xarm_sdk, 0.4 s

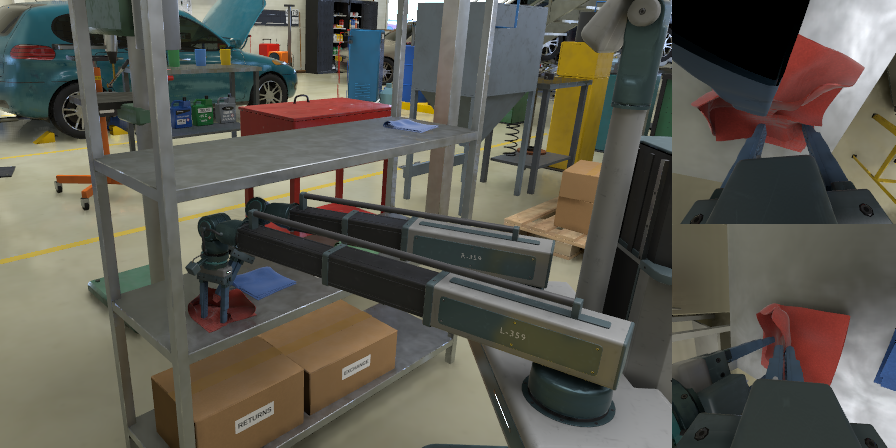R 761 -342 606, 39 40 -83, -57 -60 -56, 2. L 769 -281 567, 4 10 -99, -93 36 0, 48. Camera 447 947 1280, 1 -94 -34, -100 -2 3
right.set_servo_cartesian([761.3, -341.7, 606.2, -146.1, -0.5, -44.0])
right.set_gripper_position(26)
left.set_servo_cartesian([769.3, -281.3, 567.0, -179.9, 6.1, -111.4])
left.set_gripper_position(510)

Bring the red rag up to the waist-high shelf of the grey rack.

right.set_servo_cartesian([761.3, -341.7, 606.1, -146.0, -0.4, -44.1])
right.set_gripper_position(0)
left.set_servo_cartesian([773.1, -282.9, 566.9, -179.6, 6.1, -111.4])
left.set_gripper_position(300)
